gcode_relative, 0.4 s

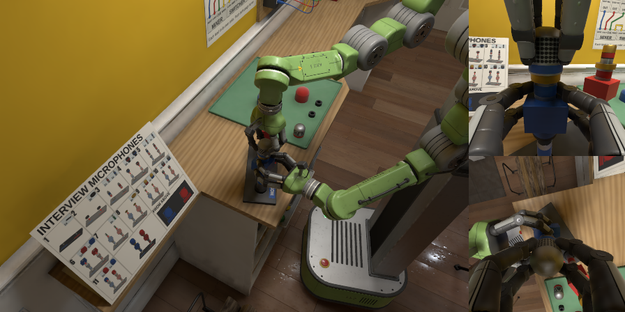R 472 169 225, 0 0 -100, 88 -48 0, 21, tips 19 -18 146, 18 18 145, -18 15 145, -18 -15 146. L 470 169 158, 89 -46 0, -46 -89 0, 22, tips 18 16 147, 18 -22 147, -18 -32 146, -18 30 146. Base. Camera 435 830 946, 12 -64 -76, -98 -20 0

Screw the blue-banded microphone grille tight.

T1 G91 G1 X0.0 Y0.0 Z0.0 A0.0 B0.0 C0.0 S21.6
T1 M100 (thumb) 0.9 -20.2 8.2
T1 M100 (index) -2.0 28.2 13.2
T1 M100 (middle) -2.0 27.1 13.1
T1 M100 (ring) -2.0 -28.3 14.2
T2 G91 G1 X0.0 Y0.0 Z0.0 A0.0 B0.0 C0.0 S6.9
T2 M100 (thumb) -0.2 0.9 1.4
T2 M100 (index) 0.0 1.1 -1.3
